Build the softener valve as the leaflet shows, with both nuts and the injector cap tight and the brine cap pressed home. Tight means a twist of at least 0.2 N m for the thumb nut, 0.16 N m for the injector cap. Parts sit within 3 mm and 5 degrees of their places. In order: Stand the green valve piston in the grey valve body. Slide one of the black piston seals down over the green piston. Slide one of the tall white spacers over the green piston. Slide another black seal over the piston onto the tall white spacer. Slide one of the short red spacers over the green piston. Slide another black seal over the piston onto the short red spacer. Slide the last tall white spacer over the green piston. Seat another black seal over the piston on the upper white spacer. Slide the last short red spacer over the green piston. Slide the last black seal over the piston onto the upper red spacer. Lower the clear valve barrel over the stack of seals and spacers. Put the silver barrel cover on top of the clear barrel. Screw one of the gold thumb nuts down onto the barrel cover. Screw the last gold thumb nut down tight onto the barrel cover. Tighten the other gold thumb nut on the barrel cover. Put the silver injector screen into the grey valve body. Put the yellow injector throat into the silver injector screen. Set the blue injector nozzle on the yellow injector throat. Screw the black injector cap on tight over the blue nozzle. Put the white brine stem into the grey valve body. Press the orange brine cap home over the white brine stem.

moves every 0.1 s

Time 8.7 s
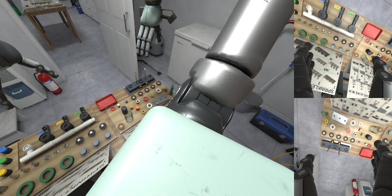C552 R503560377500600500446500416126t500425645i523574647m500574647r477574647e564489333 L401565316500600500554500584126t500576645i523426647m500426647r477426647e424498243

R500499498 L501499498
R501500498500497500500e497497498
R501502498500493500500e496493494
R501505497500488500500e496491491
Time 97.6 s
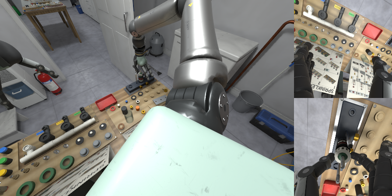C552 R486629412500600500584500446030t500474644i523586642m500522646r477580645e536520366 L401565316500600500554500584126t500576645i523426647m500426647r477426647e424498243

R501508498
R501506498
R501503499
hold
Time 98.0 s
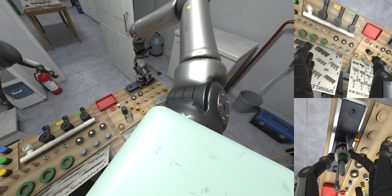C552 R486632412500600500584500446030t500474644i523587642m500522646r477580645e536522367 L401565316500600500554500584126t500576645i523426647m500426647r477426647e424498243

hold
hold
Rt500504499i500501499m500495499
Rt500501500i500501500m500499500
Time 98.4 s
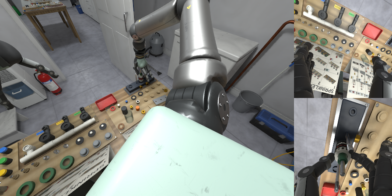C552 R486632412500600500584500446030t500474644i523587642m500522646r477580645e536522367 L401565316500600500554500584126t500576645i523426647m500426647r477426647e424498243

Rt500499500m500501500
hold
Rt500498500m500501500
Rt500498500m500501500r500501499
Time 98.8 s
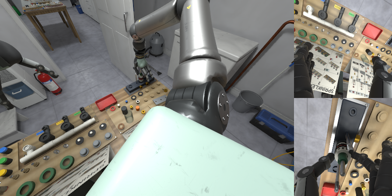C552 R486632412500600500584500446034t500473645i523587641m500525646r477580645e536522367 L401565316500600500554500584126t500576645i523426647m500426647r477426647e424498243

Rt500494500m500506500r500503499
Rt500493500i500508494m500507500r500513493
Rt500495500i500511492r500515491
Ri500511492m500504500
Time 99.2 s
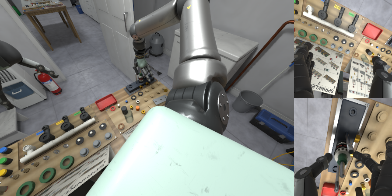C552 R486632412500600500584500446046t500467645i523594636m500531646r477592638e536522367 L401565316500600500554500584126t500576645i523426647m500426647r477426647e424498243

Ri500509493
Ri500506495r500505496
R501493498r500511491
R501483498
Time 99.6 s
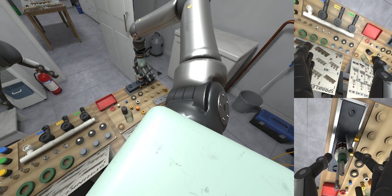C552 R487630412500600500584500446048t500467645i523601630m500532646r477597634e536521366 L401565316500600500554500584126t500576645i523426647m500426647r477426647e424498243

R500473498
R500466498i500501499r500503497
R500466498
R500475499
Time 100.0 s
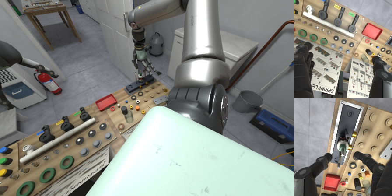C552 R486617412499600500584501446048t500467645i523602629m500532646r477602630e538515364 L401565316500600500554500584126t500576645i523426647m500426647r477426647e424498243

R501486499
R501494499
hold
hold
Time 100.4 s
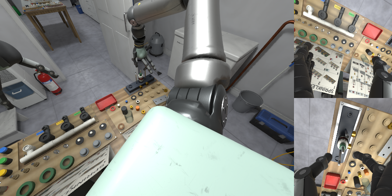C552 R486615412500600500584500446048t500467645i523602629m500532646r477602629e538513363 L401566316500600500554500584126t500576645i523426647m500426647r477426647e424498243

R500498498
hold
R501498496
R503499489
R505500479
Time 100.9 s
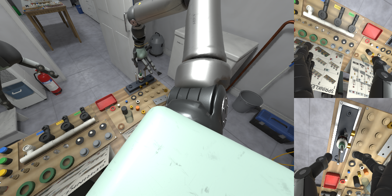C552 R487615411500600500584500446048t500467645i523602629m500532646r477602629e540513363 L401565316500600500554500584126t500576645i523426647m500426647r477426647e424498243

R507501470
R508503465e522507498
R506510465
R502518468
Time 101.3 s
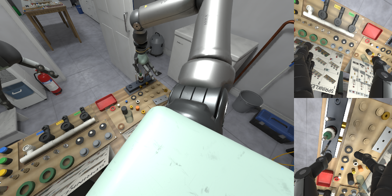C552 R489617397500600500584501446048t500467645i523602629m500532646r477602629e549516362 L401565316500600500554500584126t500576645i523426647m500426647r477426647e424498243

R496526474
R493531477
R493532480
R494531482
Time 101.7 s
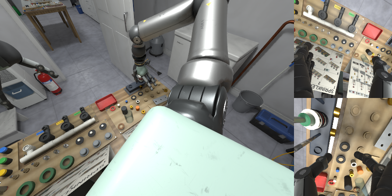C552 R487630387500600500584500446048t500467645i523602629m500532646r477602629e548521364 L401566316500600500554500584126t500576645i523426647m500426647r477426647e424498243

R496533485
R497533490
R499526495
R501516498
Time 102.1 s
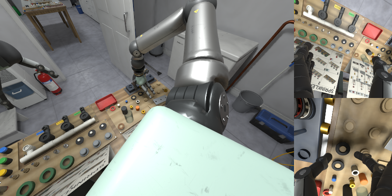C552 R486645383500600500584500446048t500467645i523602629m500532646r477602629e542526367 L401565316500600500554500584126t500576645i523426647m500426647r477426647e424498243

R501507499
hold
hold
hold
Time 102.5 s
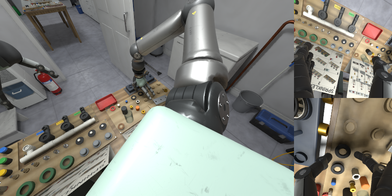C552 R486647383500600500584500446048t500467645i523602629m500532646r477602629e542527368 L401565316500600500554500584126t500576645i523426647m500426647r477426647e424498243

R500501499
R500505499
R500508500
R501509500
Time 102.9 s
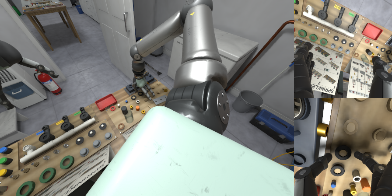C552 R486649383500600500584500446048t500467645i523602629m500532646r477602629e541528368 L401565316500600500554500584126t500576645i523426647m500426647r477426647e424498243

R500507499
R501504499
hold
hold
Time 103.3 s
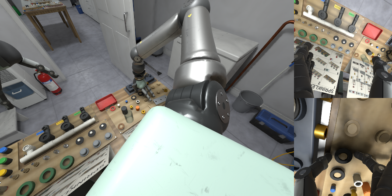C552 R486652383500600500584500446048t500467645i523602629m500532646r477602629e540529369 L401565316500600500554500584126t500576645i523426647m500426647r477426647e424498243

hold
Rt500503500m500497500
R501499498t500507500m500493500
Rt500509500m500490500
Rt500503500i500499501m500496500r500499501
